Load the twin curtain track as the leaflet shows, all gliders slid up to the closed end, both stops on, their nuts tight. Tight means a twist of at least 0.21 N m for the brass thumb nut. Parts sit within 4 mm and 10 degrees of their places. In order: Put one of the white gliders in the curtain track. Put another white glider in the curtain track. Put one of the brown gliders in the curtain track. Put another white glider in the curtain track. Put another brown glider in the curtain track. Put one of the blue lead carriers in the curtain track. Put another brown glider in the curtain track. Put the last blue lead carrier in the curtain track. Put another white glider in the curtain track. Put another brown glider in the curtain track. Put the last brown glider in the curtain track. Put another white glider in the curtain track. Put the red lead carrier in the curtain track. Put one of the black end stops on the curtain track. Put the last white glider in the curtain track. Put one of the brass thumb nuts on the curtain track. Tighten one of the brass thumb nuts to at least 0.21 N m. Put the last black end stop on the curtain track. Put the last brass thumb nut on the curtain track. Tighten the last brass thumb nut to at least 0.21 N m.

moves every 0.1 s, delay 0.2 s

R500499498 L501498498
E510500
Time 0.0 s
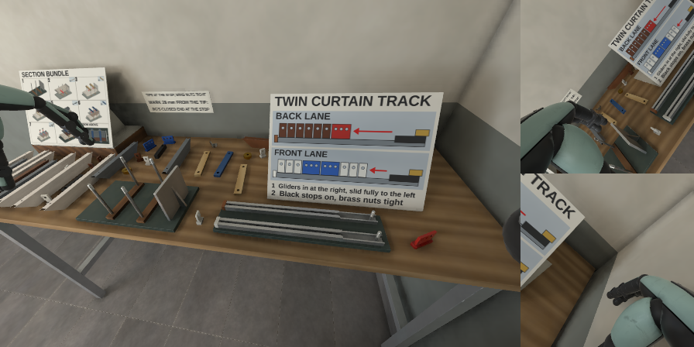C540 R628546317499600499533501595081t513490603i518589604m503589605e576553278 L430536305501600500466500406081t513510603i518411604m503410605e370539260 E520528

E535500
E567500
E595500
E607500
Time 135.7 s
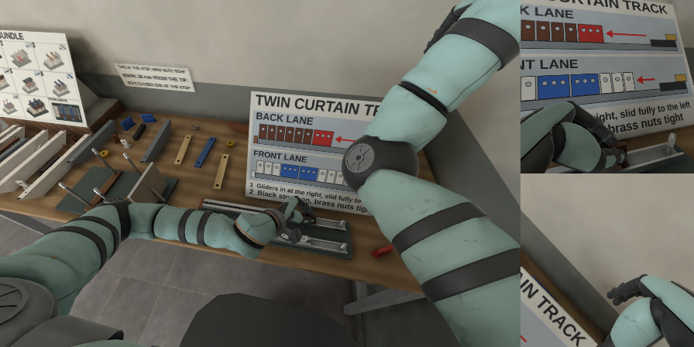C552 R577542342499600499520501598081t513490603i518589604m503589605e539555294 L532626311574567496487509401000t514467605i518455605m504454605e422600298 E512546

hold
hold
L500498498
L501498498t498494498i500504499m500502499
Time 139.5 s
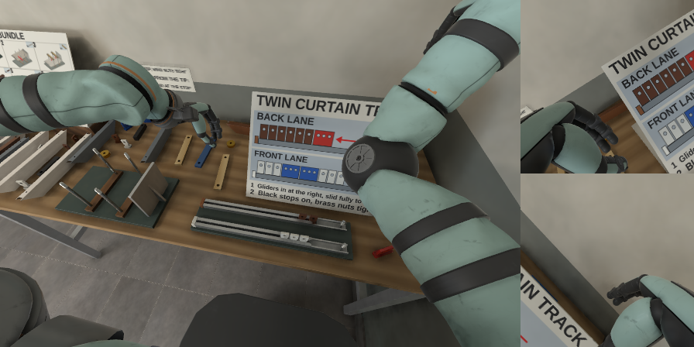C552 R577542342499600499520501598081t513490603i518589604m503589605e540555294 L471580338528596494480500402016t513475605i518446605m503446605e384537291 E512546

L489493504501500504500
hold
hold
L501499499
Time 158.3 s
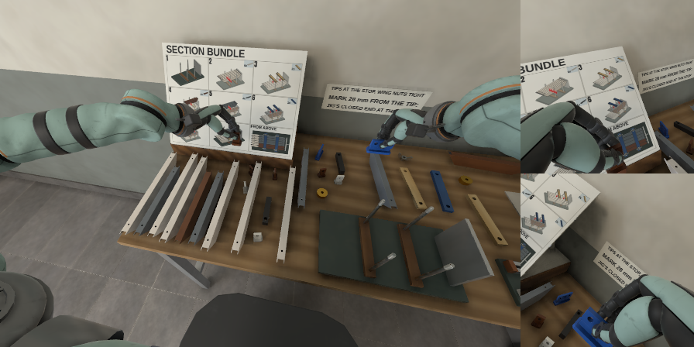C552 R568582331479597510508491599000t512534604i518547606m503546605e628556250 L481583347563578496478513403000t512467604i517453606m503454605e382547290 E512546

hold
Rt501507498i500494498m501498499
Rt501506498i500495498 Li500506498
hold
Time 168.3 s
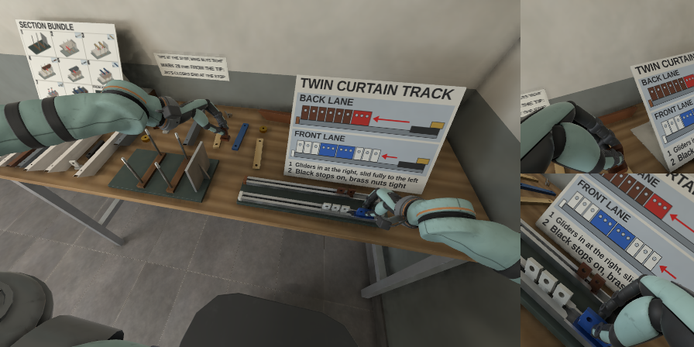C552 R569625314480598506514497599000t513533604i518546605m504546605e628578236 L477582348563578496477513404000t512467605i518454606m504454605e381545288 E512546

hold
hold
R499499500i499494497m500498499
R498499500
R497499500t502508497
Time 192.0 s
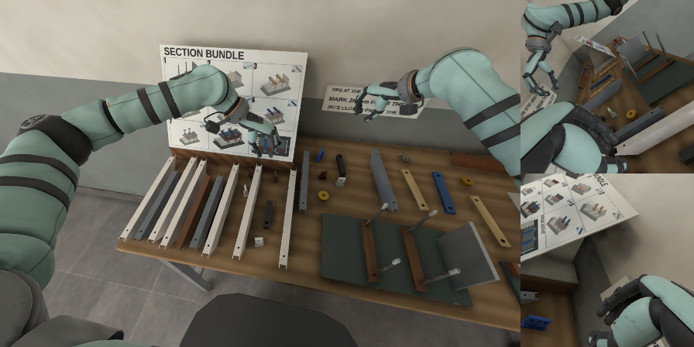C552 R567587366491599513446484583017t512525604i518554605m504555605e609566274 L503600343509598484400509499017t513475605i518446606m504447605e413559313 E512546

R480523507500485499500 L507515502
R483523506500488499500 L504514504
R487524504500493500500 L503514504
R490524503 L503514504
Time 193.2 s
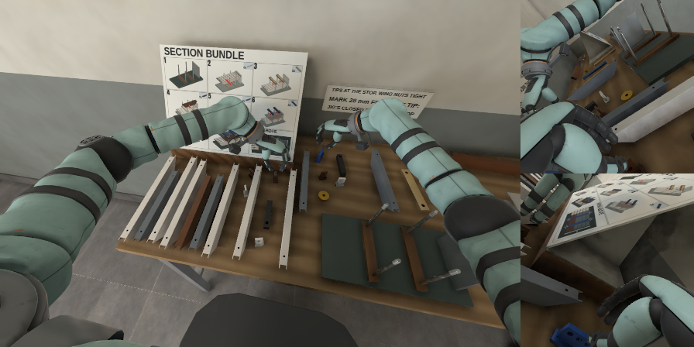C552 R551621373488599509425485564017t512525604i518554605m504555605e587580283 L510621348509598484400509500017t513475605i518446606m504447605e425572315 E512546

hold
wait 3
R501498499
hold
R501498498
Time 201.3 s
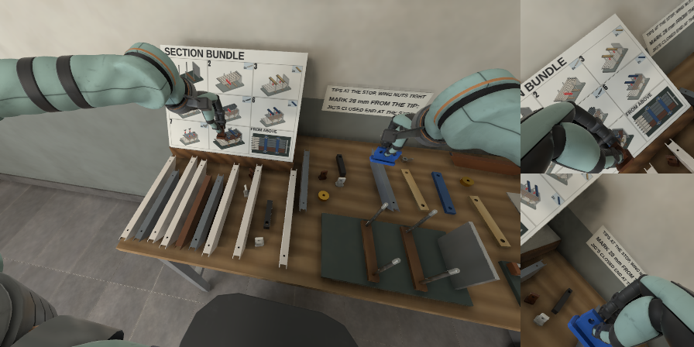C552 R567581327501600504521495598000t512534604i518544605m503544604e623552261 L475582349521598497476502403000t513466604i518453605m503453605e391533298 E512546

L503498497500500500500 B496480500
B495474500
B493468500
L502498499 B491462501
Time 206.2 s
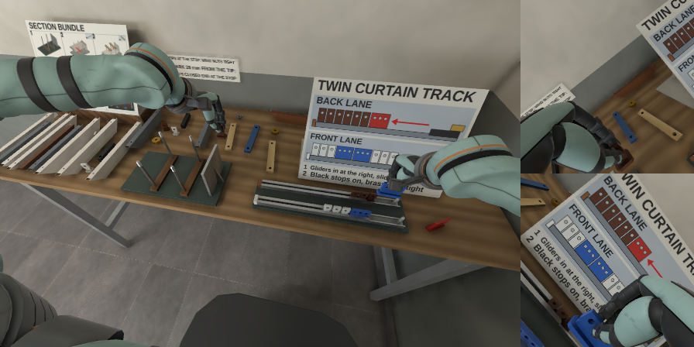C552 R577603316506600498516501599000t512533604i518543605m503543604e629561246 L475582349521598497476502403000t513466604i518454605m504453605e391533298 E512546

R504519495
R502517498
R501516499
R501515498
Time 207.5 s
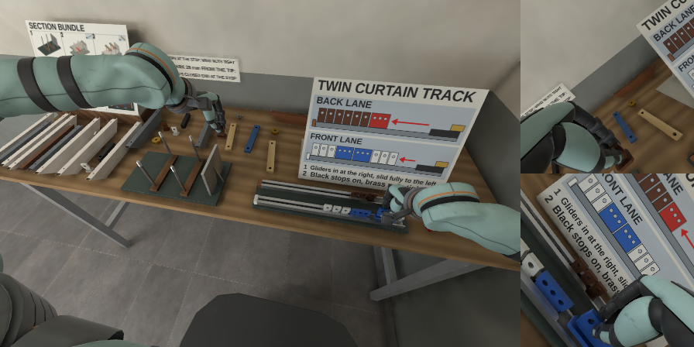C552 R580621313508600496515502599000t512533604i518543605m503543604e629569242 L475582349521598497476502403000t513466604i518454605m504453605e391533298 E512546

R500501499499500500500
R500501500497500500500
R500502500 Lt502491497
R500502500
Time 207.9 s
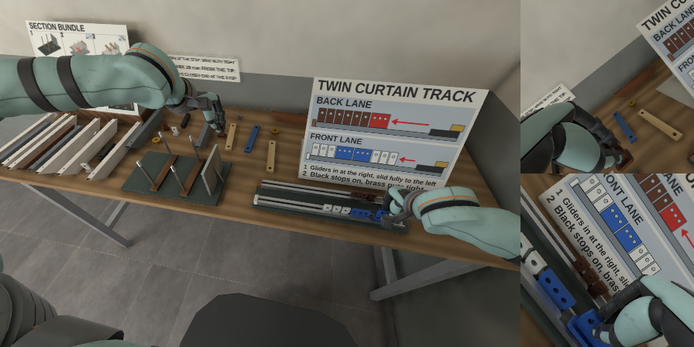C552 R580622313508600497514502599000t512533604i518543605m503543604e629570241 L475582349521598497476502403000t513466604i518454605m504453605e391533298 E512546

R500500500
hold
R500498501
R500499500502500500500
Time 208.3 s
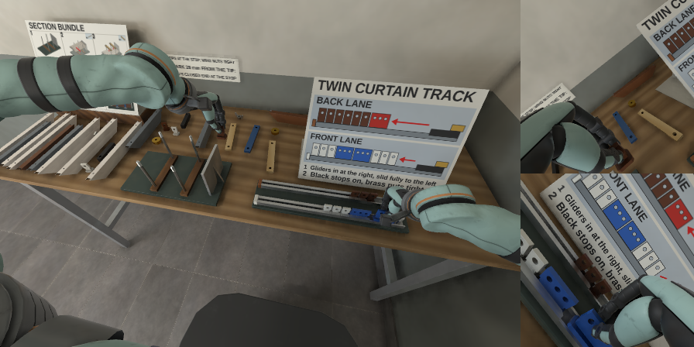C552 R580623313508600495514504599000t512533604i518543605m503543604e628570242 L475582349521598497476502403000t513466605i518454605m504453605e391533298 E512546

R500500498505500499500
R500501497507500499500
R499501496508500499500
R499501495509500498500
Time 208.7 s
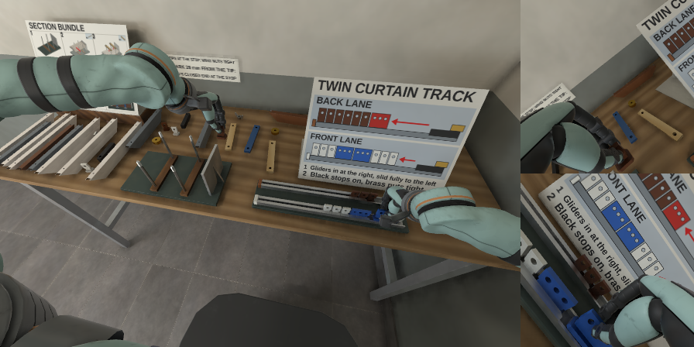C552 R580624313509600500514499599000t512533604i518543605m503543604e629572240 L475582349521598497476502403000t513466605i518454605m504453605e391533298 E512546

R499501495509500498500
R499501496507500499500
hold
hold
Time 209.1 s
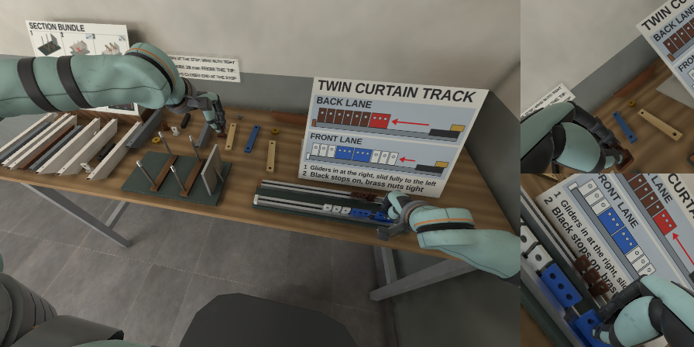C552 R580625312511599511514487598000t512533604i518543605m503543604e629574236 L475582349521598497476502403000t513466605i518454605m504453605e391533298 E512546

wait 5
R500499499
hold
hold
hold
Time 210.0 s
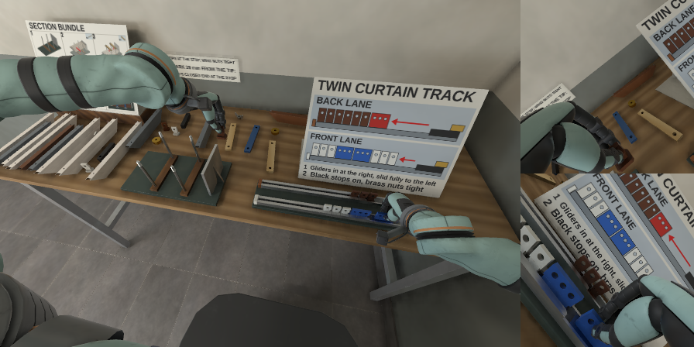C552 R580625312511598514514484598000t512533604i518543605m503543604e629575235 L475582349521598497476502403000t513466605i518454605m504453605e391533298 E512546

R498499499
R496499500
R495499500
R495499500
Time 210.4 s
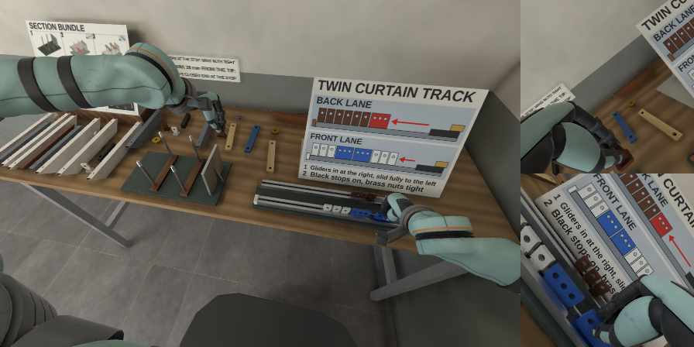C552 R580625312511598514514484598000t512533604i518543605m503543604e629575235 L475582349521598497476502403000t513466605i518454605m504453605e391533298 E512546

R494499500
R494499500
R494499500
R494499500
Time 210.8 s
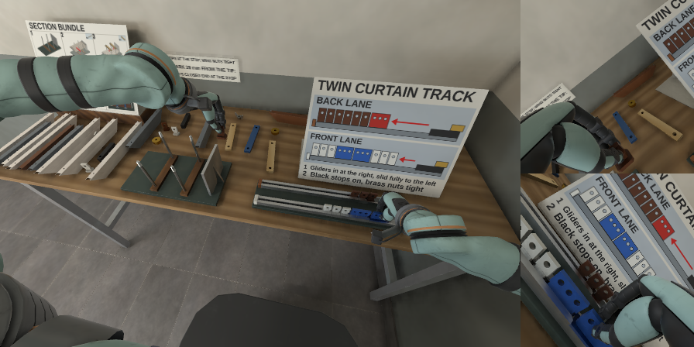C552 R577625312511598514514484598000t512533604i518543605m503543604e627577237 L475582349521598497476502403000t513466605i518454605m504453605e391533298 E512546

R494499500
R494499500
R494499500
R494499501
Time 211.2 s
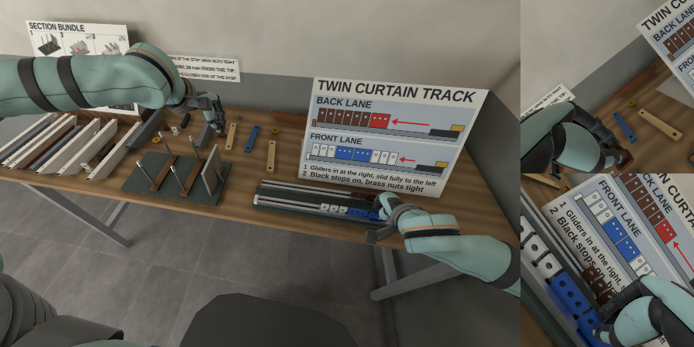C552 R575625313511598514514484598000t512533604i518543605m503543604e627579239 L475582349521598497476502403000t513466605i518454605m504453605e391533298 E512546

R494499501
R494499500
R494499500
R494499500t500506499
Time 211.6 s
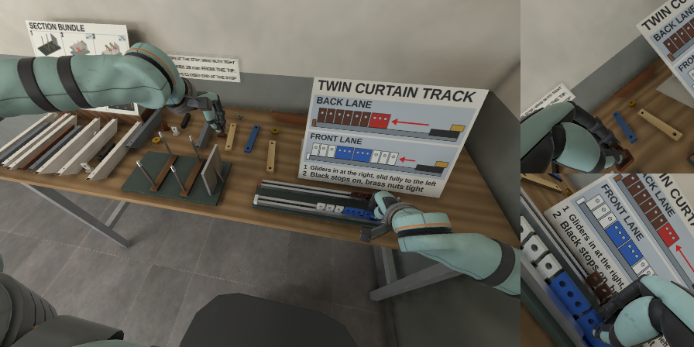C552 R572625313511598514514484598000t512533604i518543605m503543604e625581241 L475582349521598497476502403000t513466605i518454605m504453605e391533298 E512546

R495499500t500505499i500497499m501498499
R495499501t500506498i500496499
R494499501t501507497
R494499500t501507497i499494498m500497498 Lt503491497i499508497m499501500
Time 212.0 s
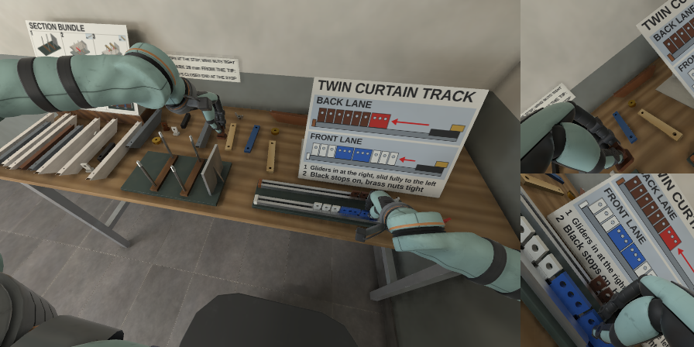C552 R570625314511598514514484598000t512534604i518544605m504544604e623583243 L475582349521598497476502403000t513466605i518454605m504453605e391533298 E512546

R494499500
R494499500t501507498i499495498
R495499500
R495499500
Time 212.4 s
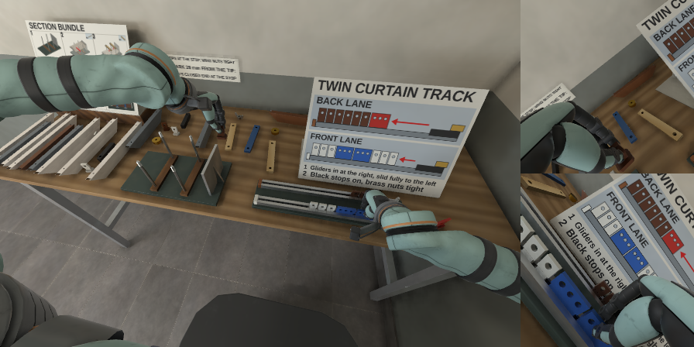C552 R567625314511598514514484598000t512533604i518543606m503543604e622584244 L475582349521598497476502403000t514466605i517454605m503453605e391533298 E512546

R494499500
R494499500
R494499500
R494499500
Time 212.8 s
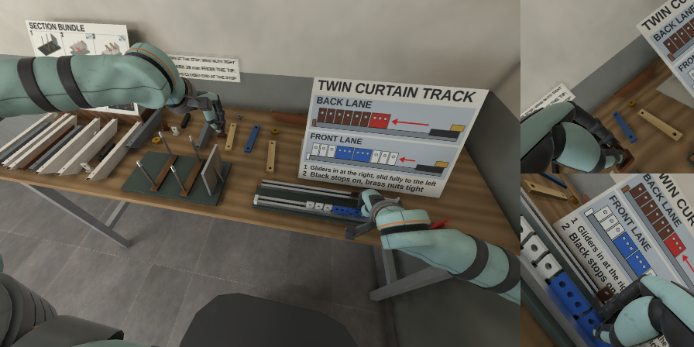C552 R565625315511598514514484598000t512533604i518543605m503543604e621586246 L475582349521598497476502403000t514466605i517454605m503453605e391533298 E512546

R494499500
R495499500
R494499500
R494499500 Lt501491497
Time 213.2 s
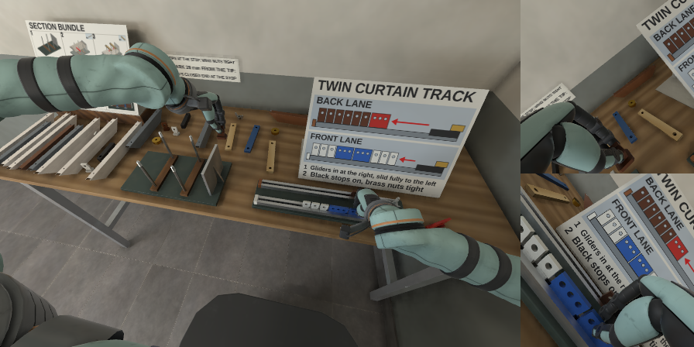C552 R562625315511598514514484598000t512533604i518543605m503543604e618588248 L475582349521598497476502403000t514466605i517454605m503453605e391533298 E512546

R495499500e496501506
R495499500
R494499500
R494499500
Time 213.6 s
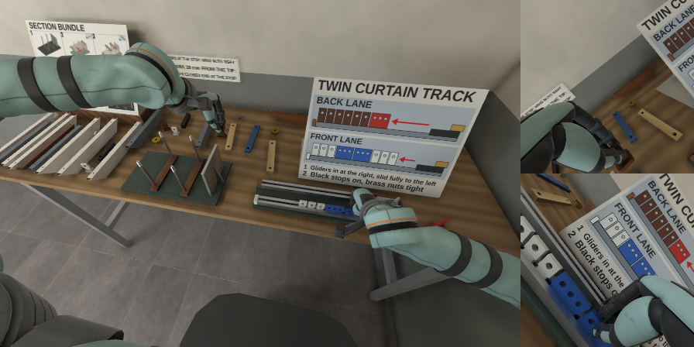C552 R560625315511598514514484598000t512534604i518543605m503543604e617589249 L475582349521598497476502403000t513466604i517454605m503453605e391533298 E512546

R495499500
R495499500
R494499501
R496500500
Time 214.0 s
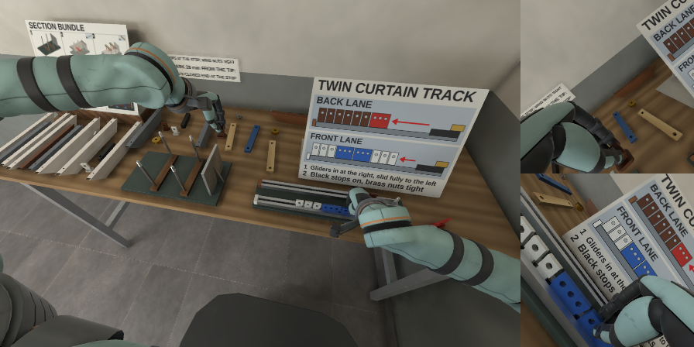C552 R558625316511598514514484598000t512534604i518543605m503544604e615591251 L475582349521598497476502403000t513466604i517454605m503453605e391533298 E512546

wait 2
Rt502506498
Rt501502499i500498499m500499499
Rt500499500i500501500m500501500
Ri500501500m500501500
Rt500498500i500502500m500502500
R500499499t500497500i500502500m500502500
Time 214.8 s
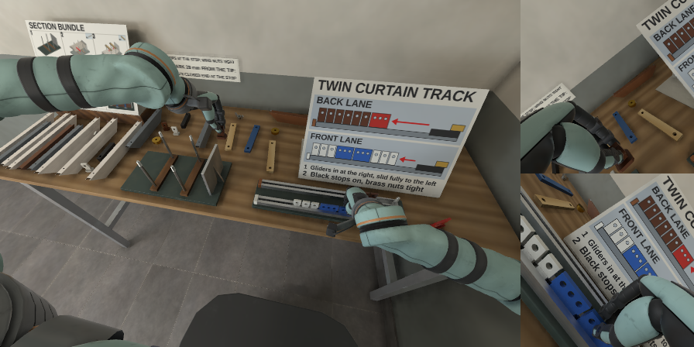C552 R557625316511598514514484598000t511533604i518545606m503545604e614591252 L475582349521598497476502403000t513466604i517454605m503453605e391533298 E512546

Rt500494500i500505500m500505500
Rt501488501i500510500m500509501
Rt502487501
Rt501493501
Rt501499500m500502500
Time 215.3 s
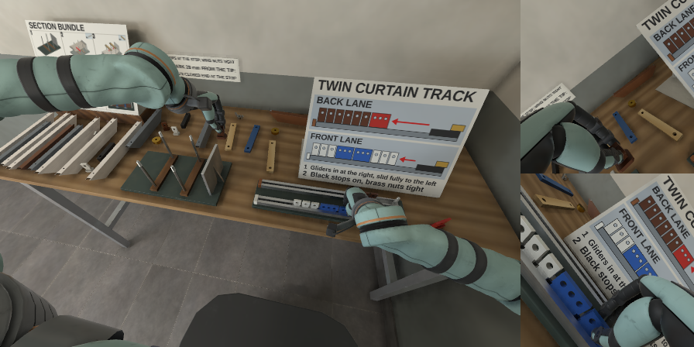C552 R557625316511598514514484598009t511528604i518550606m503550604e614591252 L475582349521598497476502403000t513466604i517454605m503453605e391533298 E512546

Rt500502500
hold
R500495499
R500490499t500501500
R500485500
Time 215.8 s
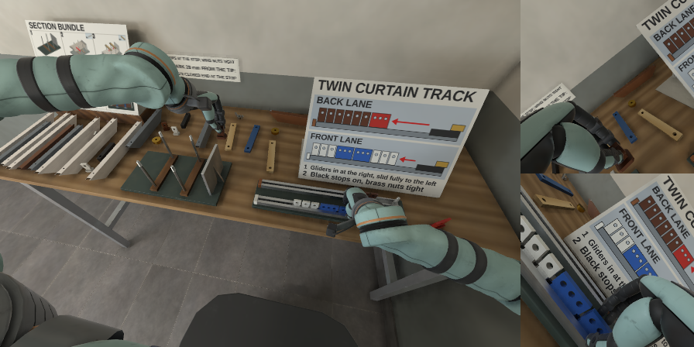C552 R557625316511598514514484598020t513522605i518556606m503555605e614591252 L475582349521598497476502403000t513466604i517454605m503453605e391533298 E512546

R501480501
R503471503e504486509
R506462506501500501500
R509456508501499503500
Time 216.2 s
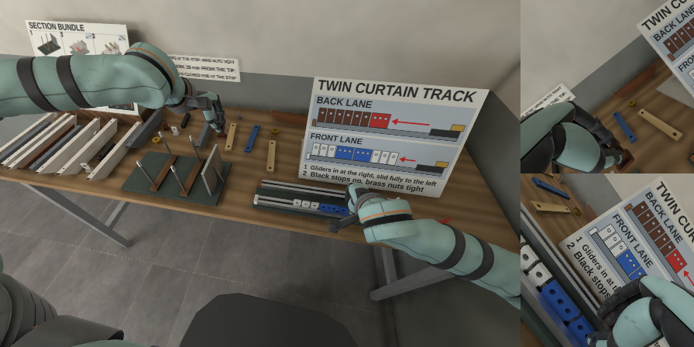C552 R557619317511598514514484598020t513523605i518556606m503555605e614590253 L475582349521598497476502403000t513466604i517454605m503453605e391533298 E512546

R512453510501498503500 Lt500492497m500502499
R516455516501499502500
R520461522501499502500
R523464525
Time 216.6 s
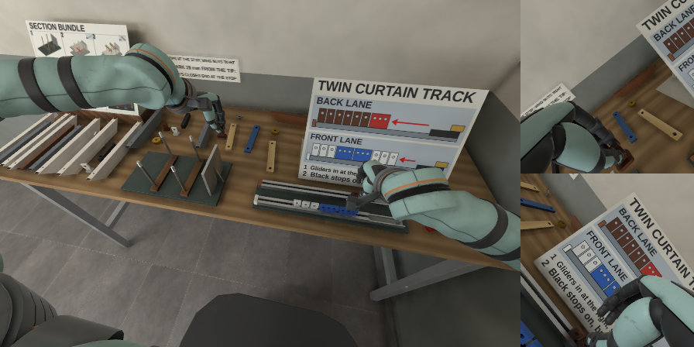C552 R561599321507598516513483598020t513523605i518556606m503555605e619577257 L475582349521598497476502403000t512466604i517454605m503453605e391533298 E512546

R525465527501500501500
R526466527502500501500
R526466527502499501500
R526467527502499501500
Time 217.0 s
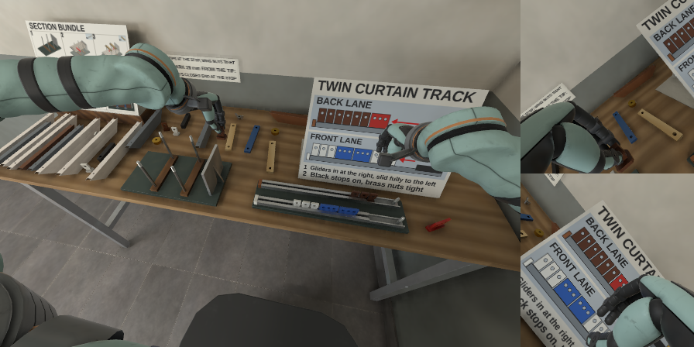C552 R572584333505599516512483598020t513523605i518556606m503555605e622567259 L475582349521598497476502403000t512467604i517454605m503454605e391533298 E512546

R526467527502499501500
R526466527502500501500
R526467526502500501500
R522473522
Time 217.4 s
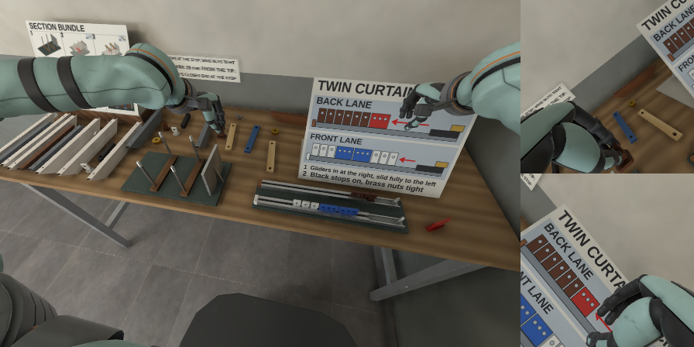C552 R583570346503598518511482598020t513523605i518556606m503555605e621561262 L475582349521598497476502403000t512467604i517454605m503454605e391533298 E512546

R516480516
R508488508501500500500 Lt502491498i500508497
R503495501
hold
